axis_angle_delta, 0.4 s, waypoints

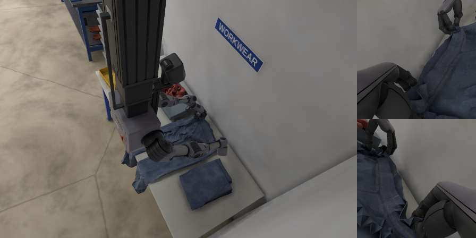R 679 -152 843, 19 17 -97, 72 64 26, 0, tips 10 44 123, 21 50 126, 5 58 124, -11 49 122, -29 50 109. L 679 145 843, 19 -17 -97, -72 65 -25, 54, tips 15 -14 125, 24 -85 126, 5 -82 126, -14 -82 123, -36 -83 111. Base. Camera -261 -645 2415, 39 44 -81, 86 -48 16

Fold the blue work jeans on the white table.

right position: 0.0 0.0 0.0; rotation: -0.79 -0.60 0.14 0.1; thumb: 1.0 3.1 -1.7; index: -0.2 -2.2 -1.1; middle: 0.0 -0.6 -0.3; ring: 0.0 0.1 0.0; little: 0.0 0.0 0.0
left position: 0.0 0.0 -0.1; gripper: 6.8; thumb: 0.0 0.9 -0.1; index: 0.0 -0.3 -0.1; middle: 0.0 -0.6 -0.1; ring: -0.1 -0.6 -0.1; little: -0.1 -0.5 -0.1
base: 0.0 0.0 0.0
